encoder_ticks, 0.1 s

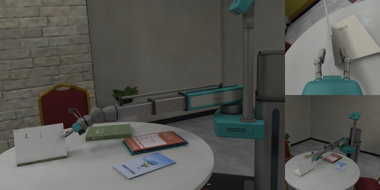R joints -41 173 173 -2 -25 27, 804 662 102, 69 59 -42, 45 -80 -38, 35. Torso joints 414. Camera -80 1807 573, 36 -91 -20, -93 -35 -6
1576,173,173,2024,1766,2358,35,414

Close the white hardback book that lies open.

1601,176,176,2069,1746,2499,35,414
